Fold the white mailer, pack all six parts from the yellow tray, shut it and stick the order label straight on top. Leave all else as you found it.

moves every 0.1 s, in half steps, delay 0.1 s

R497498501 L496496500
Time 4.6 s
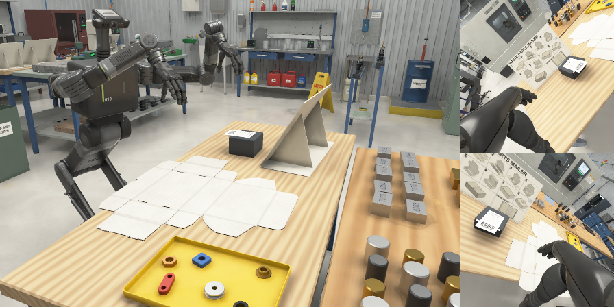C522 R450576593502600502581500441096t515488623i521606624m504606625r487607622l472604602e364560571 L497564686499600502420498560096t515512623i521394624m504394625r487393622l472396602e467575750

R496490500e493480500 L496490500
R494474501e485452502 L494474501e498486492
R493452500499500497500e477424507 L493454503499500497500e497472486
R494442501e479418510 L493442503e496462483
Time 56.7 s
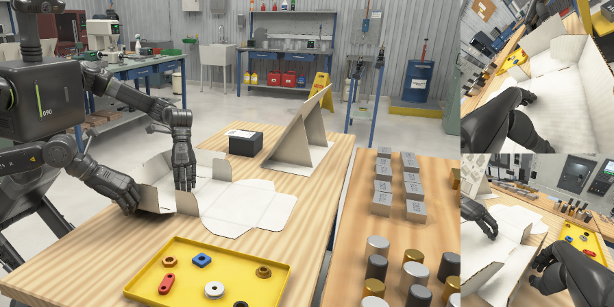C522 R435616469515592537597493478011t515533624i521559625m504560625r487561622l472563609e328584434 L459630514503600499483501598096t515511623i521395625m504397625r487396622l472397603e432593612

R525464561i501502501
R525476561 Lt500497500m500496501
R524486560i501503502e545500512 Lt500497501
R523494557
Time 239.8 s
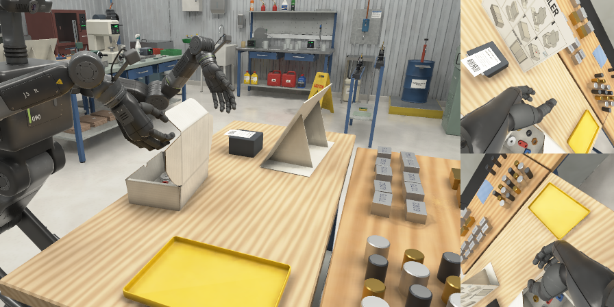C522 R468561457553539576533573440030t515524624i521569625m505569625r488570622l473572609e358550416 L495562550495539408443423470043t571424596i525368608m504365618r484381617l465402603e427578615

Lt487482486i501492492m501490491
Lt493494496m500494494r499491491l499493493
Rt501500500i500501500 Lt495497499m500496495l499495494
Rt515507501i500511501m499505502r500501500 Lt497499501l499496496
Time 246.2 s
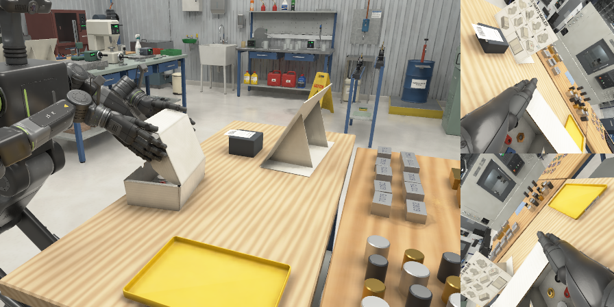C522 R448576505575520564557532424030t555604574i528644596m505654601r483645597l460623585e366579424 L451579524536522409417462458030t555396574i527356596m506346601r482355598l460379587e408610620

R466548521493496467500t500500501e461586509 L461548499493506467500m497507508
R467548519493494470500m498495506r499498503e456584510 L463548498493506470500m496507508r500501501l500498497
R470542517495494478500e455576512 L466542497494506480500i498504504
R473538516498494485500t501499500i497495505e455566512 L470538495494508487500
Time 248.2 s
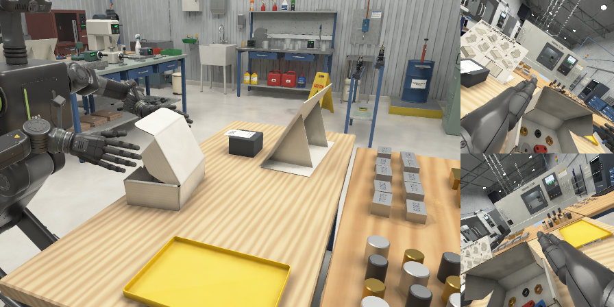C522 R428584491565540564574485434029t556604574i526643597m504653602r482645597l460623585e332584412 L441587546512534407401508491030t555396574i526357597m504346602r482355598l461378587e387584664

R495474473461486509500 L518490523528526485500
R494476475461488509500 L519490522528526485500
R495476478462488507500 L520492520526526486500
R495474478462488507500 L522494521526524486500
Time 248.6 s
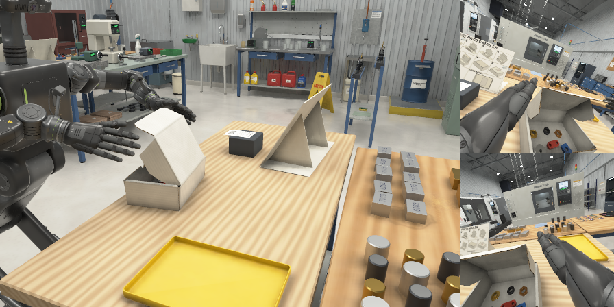C522 R427581486556563554581472449029t556604574i527643597m504653602r482645597l460623585e330572408 L444586551498553415403520514029t555396574i526357597m504347602r482355598l461378587e388568668

R495474478464488508500 L522498518526524486500
R495474478464490508500 L523498517526526486500
R495476478464490508500 L523500517526526486500
R495476478461488509500 L523500517527528484500
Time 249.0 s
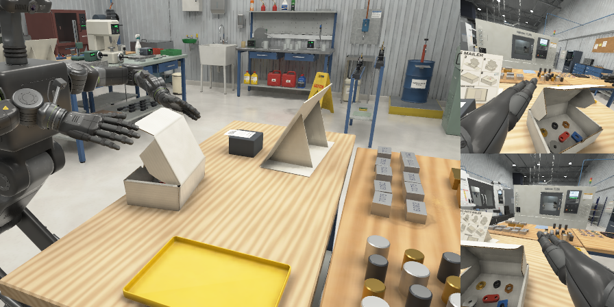C522 R425578482549577541586466463029t556604574i527643597m504653602r482645597l460623585e331567408 L448586555491567426409524533029t555396574i526357597m504347602r482355598l461378587e390564667

R494474480461486509500 L523498517528528482500
R494474480461486509500e513470501 L522498518528528482500
R494474480461488509500e514470500 L522498518530528483500
R494474480461488509500 L522500518528528485500
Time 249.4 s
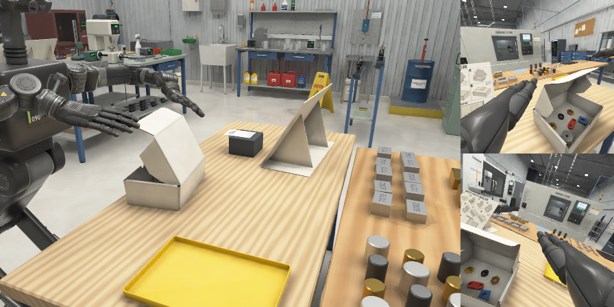C522 R424575477541588523591463480029t556604574i527643597m504653602r482645597l460623585e333561408 L452587559487580442420526554029t555396574i526357597m504347602r482355598l461378587e394564665

R493474477461488509500 L524498518528528485500
R493476477461488509500 L524498518527528484500
R495484485473492505500 L524500518527526484500
R497494493489496502500 L523500517527526484500
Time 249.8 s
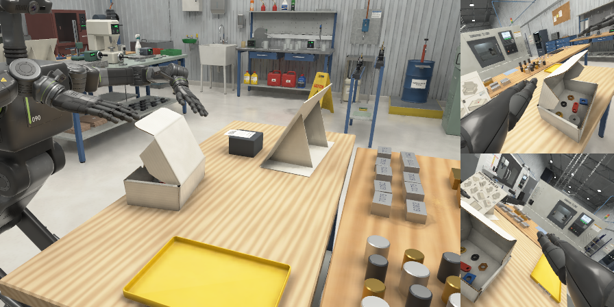C522 R422572472535594503594465497029t556604574i527643597m504653602r482645597l460623585e336558408 L456589564486591461435521573029t555396574i526357597m504347602r482355598l460378587e400565660

R498498499 L522500518530526483500
L522500518530528483500
L520502517528526485500
L521502516527526484500e529484473
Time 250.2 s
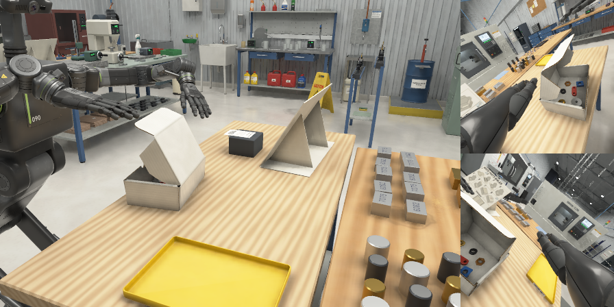C522 R422572472534594501594466498029t556604574i527643597m504653602r482645597l460623585e336558408 L461590569491598481451512586029t555396574i526357597m504347602r482355598l460378587e406564655

L520502517527526484500
L520500517527526484500
L511500512519518488500l499498497
hold
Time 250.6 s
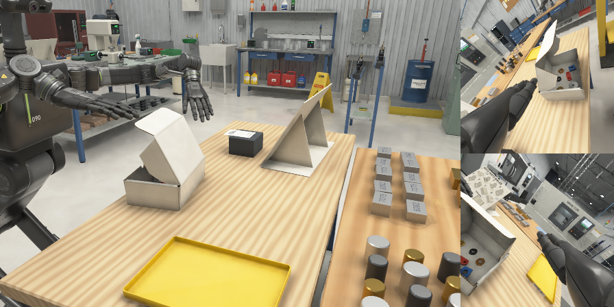C522 R422572472534594501594466498029t556604574i527643597m504653602r482645597l460623585e336557408 L465591573500600500467500595029t555396574i526357597m504347602r482355598l460378587e410562651

hold
L498498499500500500500
hold
hold
L499498502
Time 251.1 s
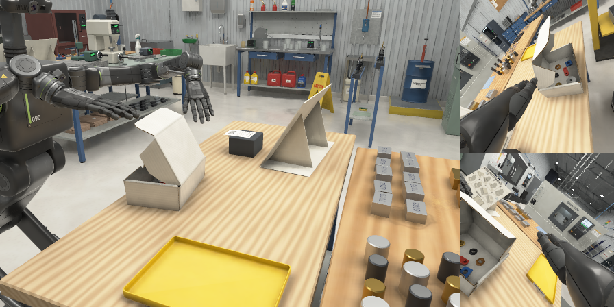C522 R422572472534594501594466498029t556604574i527643597m504653602r482645597l460623585e336557408 L466591573501600502469498595029t555396574i526357597m504347602r482355598l460378587e411561651

Ll500498498
Lt509506503i500503504m500501502
Lt523530519i498510511m500511510r501505505
Lt516559537i496526521m500528519r503512512l503504505
Lt484583546i495528520m500531518r504523518l507510511
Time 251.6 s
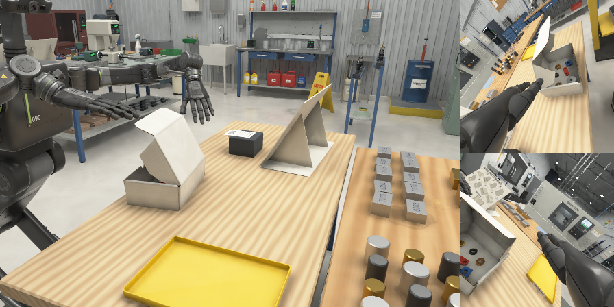C522 R422572472534594501594466498029t556604574i527643597m504653602r482645597l460623585e336557408 L466591574501600502469499595045t576424592i524369609m504360613r483361603l461377586e411561651

Lt445586532i497525515m500528512r504525516l509513512
Lt445558514m500518506r502520510l508513511
Lt468531499m500513502r501514505
Lt487512497r501509503l502505504
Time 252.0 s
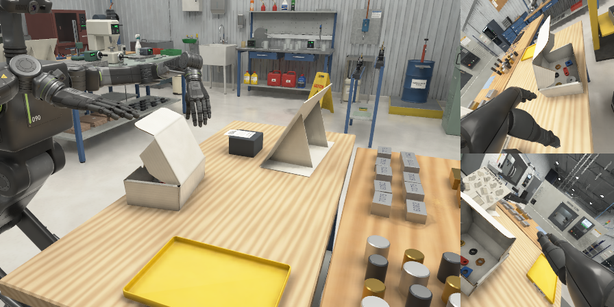C522 R422572472534594501594466498029t556604574i527643597m504653602r482645597l460623585e336557408 L466591574501600502469499595096t521508625i521395624m504390626r487388620l470393600e411561651

Lt494505499i500499500
Rt509494504i499497505m500498502r501499500
Rt522470519i498489512m500491509r501495505l501499502
Rt515441537i496474522m500476517r503488512l503495507
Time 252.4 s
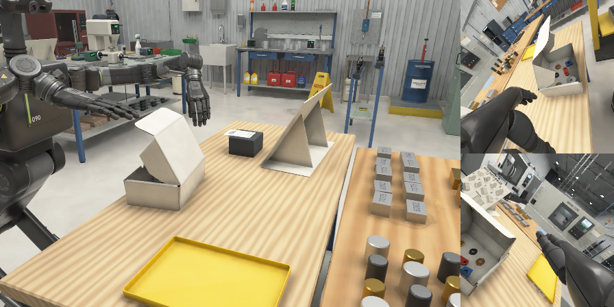C522 R422572472534594501594466498034t566595580i526639602m504650606r483643599l460622585e336557408 L466591574501600502469499595096t516512623i521394624m504394625r488393622l471395602e411561651

Rt484417545i496473520m500463519r504476519l507489512
Rt446415531i497475514m500465512r504468518l509487512
Rt445442514m500478506r502479510l508487510
Rt468469499r501488504l505492506
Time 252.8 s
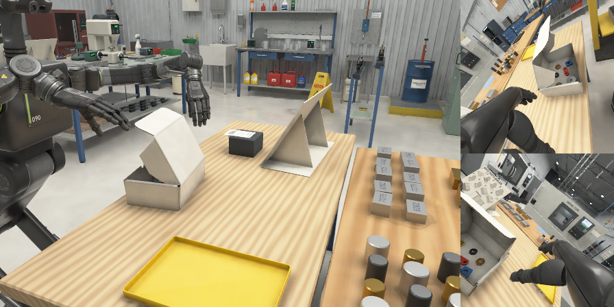C522 R422572472534594501594466498092t530500626i521605625m504609625r487611620l470609599e336557408 L466591574501600502469499595096t515512623i521394624m504394625r488393622l471395602e411561651

Rt490487497m500497501r501495502
Rt494495498
hold
hold
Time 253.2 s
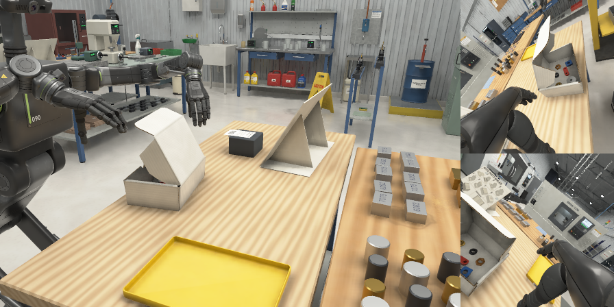C522 R422572472534594501594466498096t516488623i521602625m504606626r488607622l472605602e336557408 L466591574501600502469499595096t515512623i521394624m504394625r488393622l471395602e411561651

hold
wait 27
R526476526499500509500t500509502i500497500m500495500r500495500l500496502
R557456552500498519500i500497500 L503500495t500491502i500507501m500503500r500503500l501502501
R578450575501498524500 L525516471500506496500t500485502i500512501m500508500r500508500l501506503
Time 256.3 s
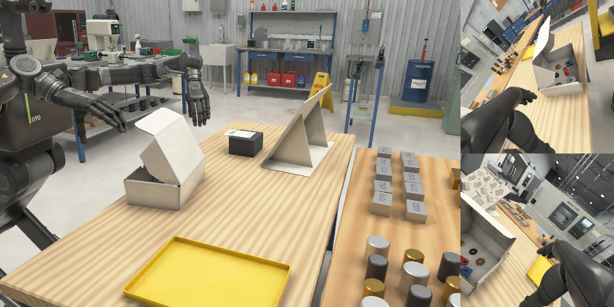C522 R424569474531595501595469498093t515492624i521598626m504603626r488603622l472602603e348555411 L465591573501600502469498595096t515512623i521395624m504394625r488393622l471395602e411562650

R582462580500498526500m500496499r500496500 L550536444503512492500t500483501i500514501m500512500r500512500l501508504
R579478581501498524500i500504498m500496500r500496500e618460575 L561546423502516489500t500487500i500512500m500512500r500511500
R579492581501498524500i500505498m500496500l500503499e605464581 L563544419502516489500t500489500i500512500m500512500r500511500l500505502
R577506580501498524500t500507501i500505499m500499500l500503498 L563540419500516488500t499487500i500511500m500512500r500512500l500506503
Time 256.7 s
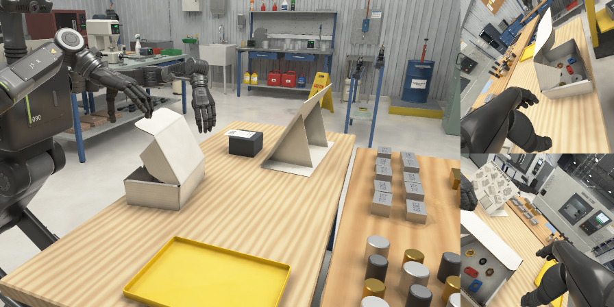C522 R440563490513599502599487500085t515497625i521595627m504598625r488598622l472601604e372547426 L476598563506600503477499597068t515493624i521412625m504407625r488407622l473403606e420565637

R577512584501498522500t499500500i500507498m500499500l500501499 L560540420501514487500t500484500i500512500m500512500r500512500l500511503
R575516583501498522500t500499499i500503498l500498501 L547542414503514488500i500512500m500512500r500512500l500514502
R576516581501498522500i500501499 L533542407502512489500t500491500i500512500m500512500r500512500l500514501
R570514573502498520500i500501499l500495503 L507538400t500492500i500513500m500512500r500512500l500511500e521512421
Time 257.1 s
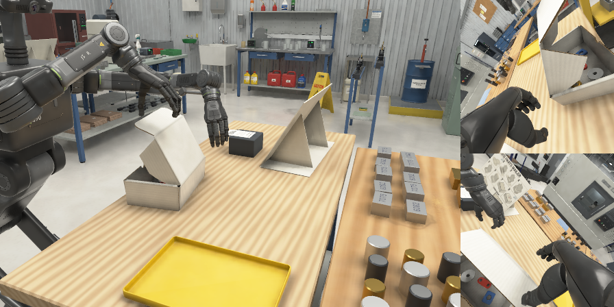C522 R454566507496600502600504501084t515498625i521597627m504597625r488598622l472602603e389544446 L487607547513599503487498599037t515477624i521427626m504423625r488422622l473418609e428568619

R556514561502498515500t500499500l500500501 L484534405t500491500i500513500m500512500r500512500l500511500e514512438
R519518541502500508500 L480518435t500490500i500506500m500512500r500512500l500511500e507506462
R480526520501500503500i500503498l501498501 Lt500497500i500505500m500508500r500508500l500511500
R457532508i501503498 L496496495t500496500m500505500r500506500l500505500
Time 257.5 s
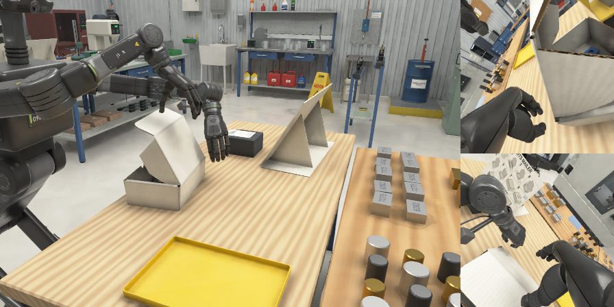C522 R462570518485599503599514502084t515497624i521595627m504597625r488598622l472600605e394544457 L486613532515599503488499599013t515466625i521440626m504438626r488437622l472432610e429570611

R452534508i501503498 Lt500497499i500504499m500501499l500506500
R454534509i500504498 Lt501489497i499507498m500502499r500502500
R457536508i500504498 Lt500499500i500501500m500501500
R461534509501500498500i500504498e491518477 Lt500495498i500503499m500502499
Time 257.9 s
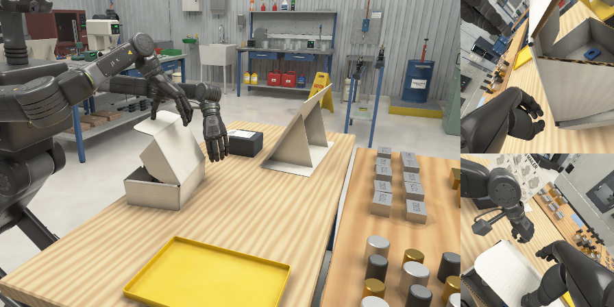C522 R454577520486599503599514502083t515497624i521594628m504597625r488598622l473598606e393549452 L486613531515599503488499599001t516460623i521446625m504441625r488442622l472439610e429570611

R465532506500500496500i500504498 Lt499504502i500497501m500501501
R468532506499500494500i500504498 Lt500503501
R469532504499500494500i500504498
R471532505500500493500i501504498
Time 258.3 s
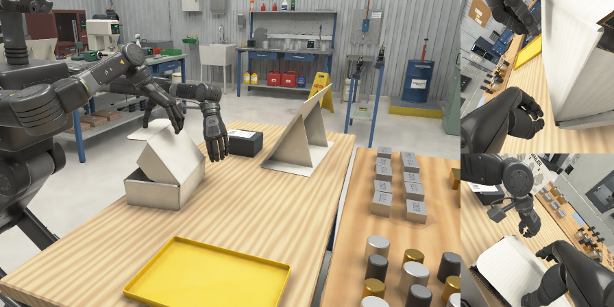C522 R447583521489599503599511502083t515497624i520593628m504597625r488598622l473598606e391552449 L486613531515599503488499599005t515463624i521443626m504442626r488442622l472440610e429570611

R473534505501500491500i501504498 L496500495t500501500
R476536504501500491500i500504498 L484504469
R478534505501500491500i500505498 L469510440
R485522502i500505498 L463512427
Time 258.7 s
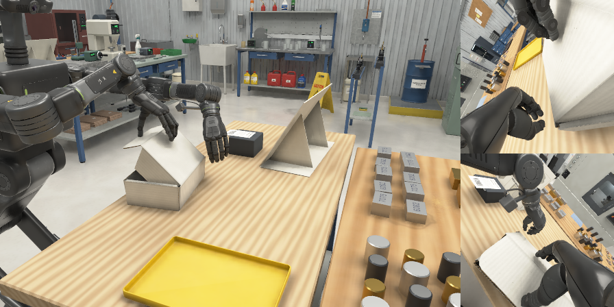C522 R443590522494600503600506502083t515497624i521593628m504597625r488598622l473598606e390557446 L485614528515599503488499599006t515464624i521443626m504443626r488442622l472440610e430570608

R491510499500500493500t500503500i500510497m500497500r500498500l500498501 L465512435
R495518497499500483500t500507501i500506498m500498500r500497500 L468508449
R494534498498500470500t500509501i500504499m500498500 L470504462
R497540498499500464500t500509501i500501500m500498500r500498500l500499501 L480502480
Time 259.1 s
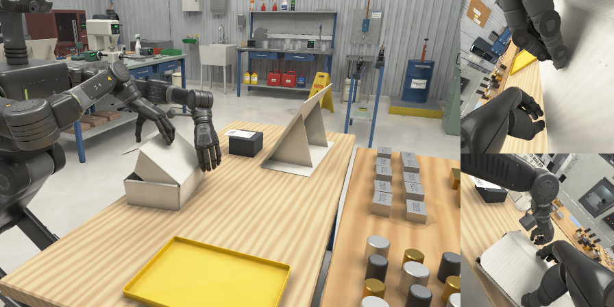C522 R442594522503600503600497502081t515499625i521597627m504595625r488596622l472596607e388560443 L478616516515599503488499599006t515464624i521443626m504443626r488442622l472440610e430572603

R502534497499500464500t500506501m500499500
R505526496499500464500t500504500m500499500e486526484
R507520497500500467500t500504500r500499500
R504520498500500474500m500499500l500499500
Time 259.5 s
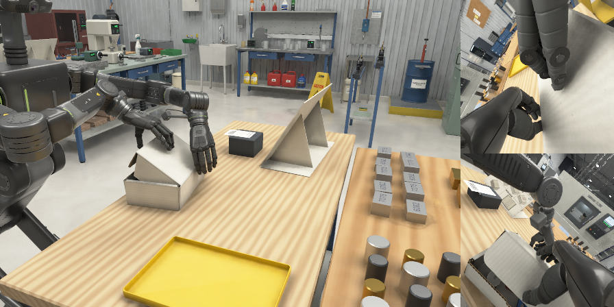C522 R444600522527596502596473502078t515503625i521598627m504594625r488594622l472595607e386565440 L477616514515599503488499599006t514464624i521443626m504443626r488442622l472440610e430572603

R498524499500500481500t500505500m500499500r500498500
R494526498499500494500m500499500
R493528500500500507500
R496522500501500522500t501505500i500498500m500498500r499499500l500499501 Lt502499501
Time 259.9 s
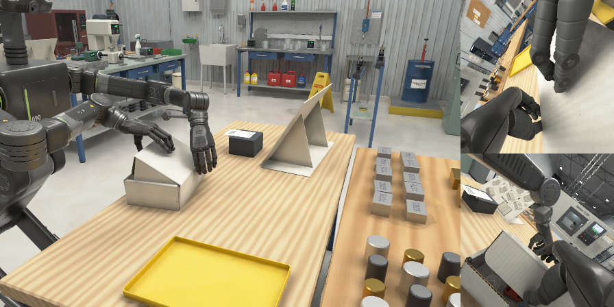C522 R443605522535594502594465503075t515505625i521598627m504593625r488592622l473594607e385570440 L477616514515599503488499599006t514464624i521443626m504443626r488442622l472440610e430572603

R496518500501500529500
R498514499500500533500t499505500 L498498499t502499500
R497512498500500533500r500499500e509484508
R494506491501500529500t500505500i500498500m500496500r500498500l500498501 Lt503499500
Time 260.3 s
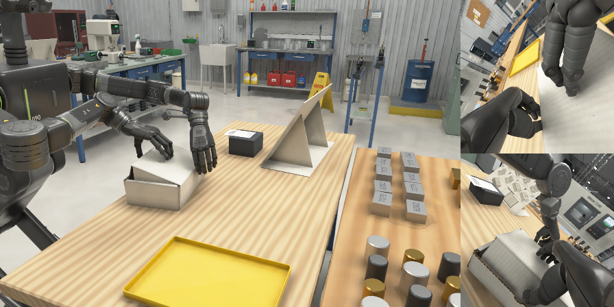C522 R442608522517598503598483503073t515507625i521596627m505593625r487592622l472593608e386568441 L477616515515599503488499599006t514463625i521443626m504443626r488442622l472440610e430572603

R486500484501500522500i500497499r500501500l500501500 Lt503500500
R482498479501500517500t500503500i500496499
R482498479499500516500t500492500m499499501
R481502488500502514500m499500501
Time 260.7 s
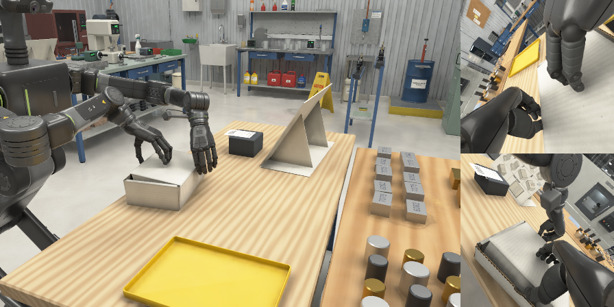C522 R440609520505600503600495503067t515511625i521593626m505592625r487592622l473592608e386566440 L477616514515599503488499599005t516463625i521443626m504443626r488442622l472440610e430572603

R500498504500500496500 Lt501500500
R506498509
hold
R500496500500500500500 Lt500501500
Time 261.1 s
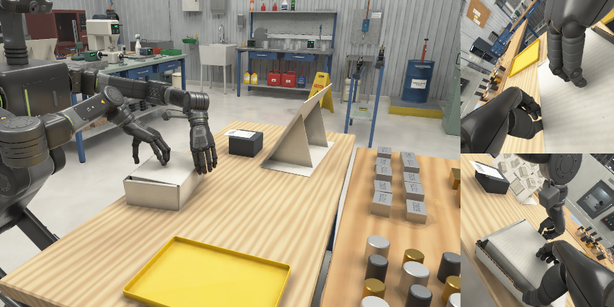C522 R439609519504600503600496503074t515502625i521592626m504592626r487592622l473592608e385567439 L477616514515599503488499599005t516463625i521443626m504443626r488442622l472440610e430572603

Lt500501499
R496498500501500503500
R485504498499502509500 L497498501
R479508496499502516500 Lt500501500
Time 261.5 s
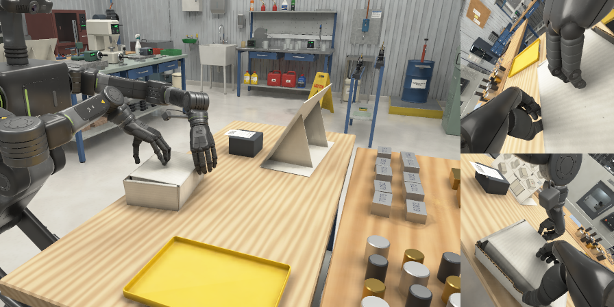C522 R439609519503600503600497503074t515502625i521592626m504592626r487592622l473592608e385566440 L477616514515599503488499599006t516463624i521443626m504443626r488442622l472440610e430572603

R477512499499500516500 Lt499501501
R478514501500500512500m500498500 L497498501
R485510502500500507500m500497500
hold
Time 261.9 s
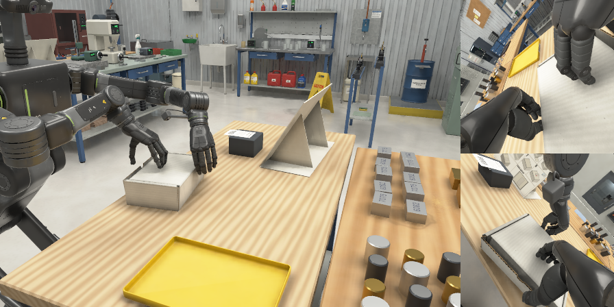C522 R435611519494600503600506502075t515502625i521592626m504594625r487592622l473592608e385567440 L477616514515599503488499599006t515464624i521443626m504443626r488442622l472440610e430572603

hold
R500500519499498487500t500498500i500502500m500499500r500502500l500503499
R504498535500498474500t500497500
R504498545499496464500m501501500
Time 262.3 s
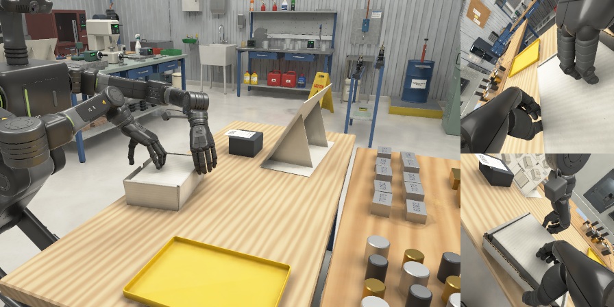C522 R435611520496600503600504502075t515502625i521592626m504592625r487593622l473593608e386567440 L477616514515599503488499599006t515464624i521443626m504443626r488442622l472440610e430572603

R505502541500496462500m500502500 Lt501500500
R506508532501498461500l500501500e506520516
R507512523502500463500
R512508510500500474500 L508498498
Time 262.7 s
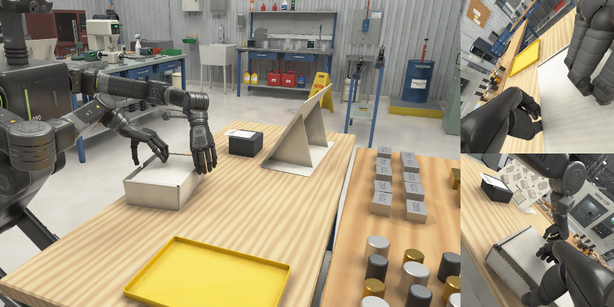C522 R438612528524597503597476504079t515499625i521594626m504594625r487594622l473595607e388572445 L477616514515599503488499599006t515464624i521443626m504443626r488442622l472440610e430572603

R521504501 L517498496
R529496495499500494500 L525498494500498500500
R530498493500500496500 L525498494
R530496493 L525496494500496500500
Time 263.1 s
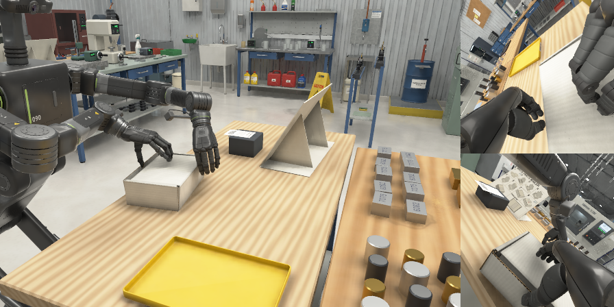C522 R443613529532595503595468505080t515498624i521594626m504594625r487594622l473594607e388573445 L480617514515599503488499599006t515464624i521443626m504443626r488442622l472440610e431572599

R529496492500500496500 L522496495
R529496492t499502500e501492498 L506496499
R529498492 L489498502
R519498496
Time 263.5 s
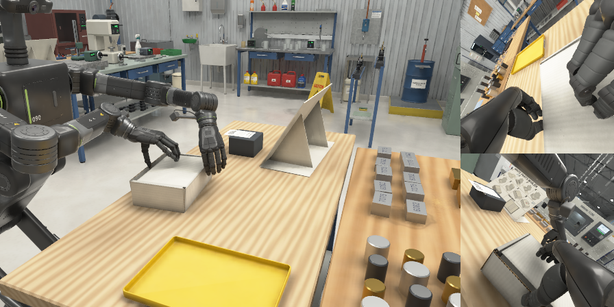C522 R449613527534594503594466505083t516496624i521594626m504594625r487594622l473594607e388572445 L483616513515599503486499599006t514464624i521443626m504443626r488442622l472440610e431572597

R507498497500500500500t499507501 L493500500
R484492499501500503500t499508501 L516498494
R469480500501500506500t499509501 L536492495t504501501
R473444497500500504500t499508501 L542462520
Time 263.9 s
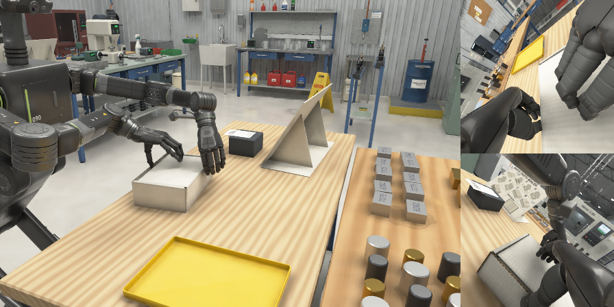C522 R449612527533594503594467505080t515499624i521594626m504594625r487594622l473594607e388571444 L485616513514599503486499599006t515464624i521443626m504443626r488442622l472440610e431571594

R488412490t500504500i500498500m500497500r500498500l500497501e500446488 L533432549499498497500t500502500i500497500m500498500r500498500l500498500
R501404477498492503500t500507500i500493500m500492500r500492500l500492502 L521424575494494494500t499508500i500492500m500492500r500492500l501493500
R504422464497482508500t500510500i500489500m500488500r500488500l500488501 L509442586490490494500t499513500i500487500m500488500r500489500l500492500
R508446446495472511500t500511500i500489500m500488500r500488500l499490500 L501466593482484491500t499512500i500488500m500488500r500489500l500488500e486506616
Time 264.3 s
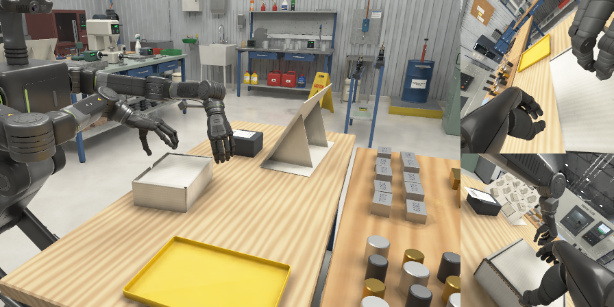C522 R447597524530595503595470508067t515507625i521589626m504589625r487589622l473586610e386561440 L491605523517599502484501599016t515468625i521438626m504438626r488437622l473435610e431567604

R510464435494466513500t500510500i500489500m500488500r500488500 L493484590477480488500
R512476429494464513500t500509500i500488500m500488500r500488500l499492499 L487498591474476486500
R511480427494462513500t500509500i500488500m500488500r500488500l500489500 L482504593474474486500
R511480422494464513500t500510500m500495500r500494500l500495500 L481504594474474486500
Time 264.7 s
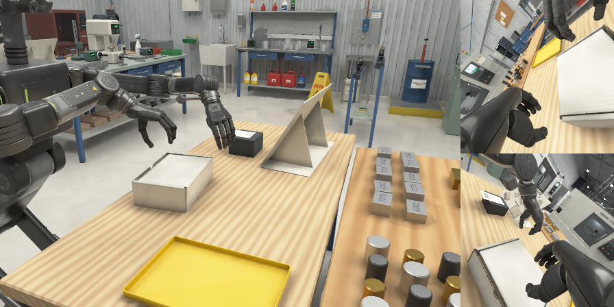C522 R448591511520598505593479530039t515519625i521574626m504573625r487573622l472575609e376557428 L491603540526596489471518594035t515478625i521428626m504428626r488428622l472426610e423572630

R513482423495464511500t500503500i500494500m500495500r500495500l500495500 L482506593474476486500
R514482421495464511500t500504500m500497500 L483506594474476486500
R513484423494462513500t500504499i500497499m500498500 L484508592474476486500e425506592
R513484423494462513500t501511497i500494498m500497499 L483508594474476486500e422498586
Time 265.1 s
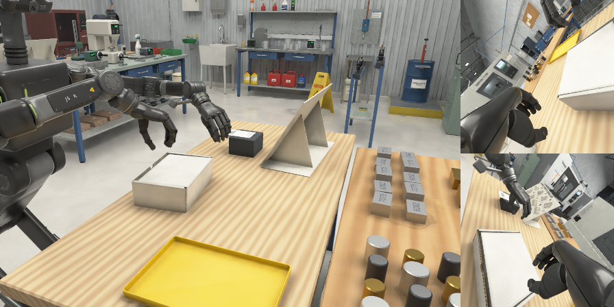C522 R449588496511599505584488553025t515526625i521566626m504566625r487567622l472568609e370555423 L488604557538590478459538583035t515478625i521428626m504428626r488428622l472425610e409575650

R511486422494462513500t500501500i501500500m500499500 L482508593474476486500e424490575
R511484422494464513500 L482506593474474486500
R510484428494466513500 L482506588475474484500
R506490454497476508500i500501500 L483504572480480487500
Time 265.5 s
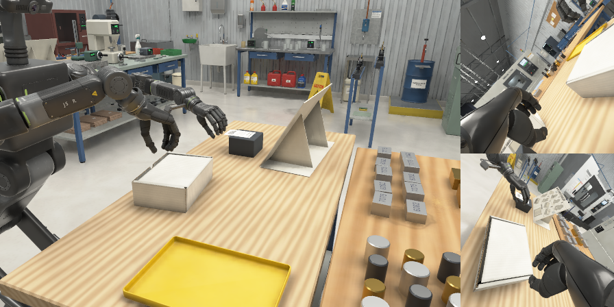C522 R450585480501600503569497572021t515529624i521565625m504565625r487566622l472568609e371555424 L486605575552580471450556566035t515478625i521428626m504428626r488428622l472425610e394574663

L486504555484486492500
R498498496 L490502546485488493500
L490504546486488491500
L490504550485486490500
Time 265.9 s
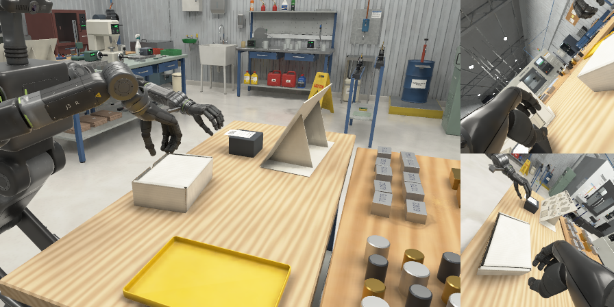C522 R451584475498600503563499577022t515528625i521566625m504565625r487566622l472568609e372555425 L484605586560573467448567554035t515478625i521428626m504428626r488428622l472425610e384579667

L490504557485484490500
L489504562483482489500
L487506572481480488500
L485508583475476487500
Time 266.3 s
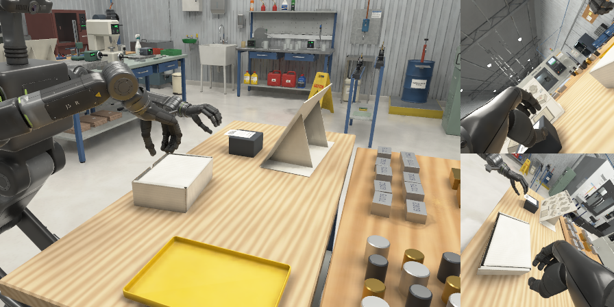C522 R451584475498600502563499577022t515528625i521566625m504565625r487566622l472568609e372555425 L483606597568565466448576540035t515478625i521428626m504428626r488428622l472425610e372591668

L483508594474474486500
L484506589475476487500
L490504557485484490500
L496500521
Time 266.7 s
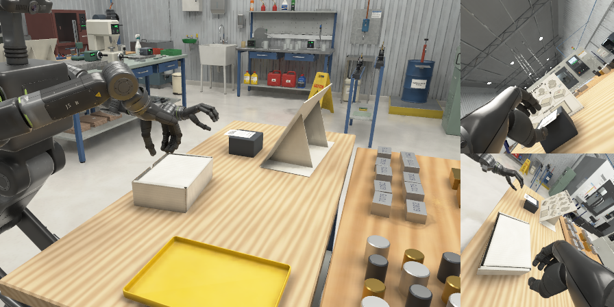C522 R451584476498600502563499577022t515528625i521566625m504565625r487566622l472568609e372555425 L481607615579553468451585519035t515478625i521428626m504428626r488428622l472425610e359602665

L500498500
hold
hold
hold
